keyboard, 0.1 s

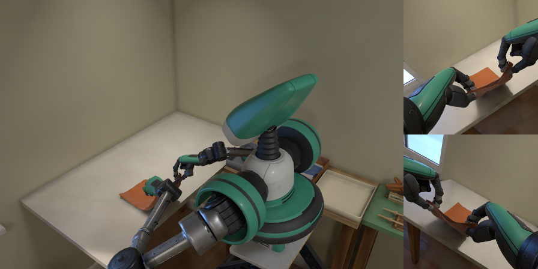R -97 926 1188, -37 92 -10, -83 -28 48, 0, tips 16 41 123, 24 56 125, 6 55 124, -10 43 56, -22 42 51. L -170 927 1091, -1 92 38, 68 28 -68, 0, tips 16 -41 124, 24 -55 125, 7 -57 125, -10 -42 57, -22 -42 52. Base. Camera 1072, 0 51 86, 100 0 0

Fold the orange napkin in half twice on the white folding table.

L> x1
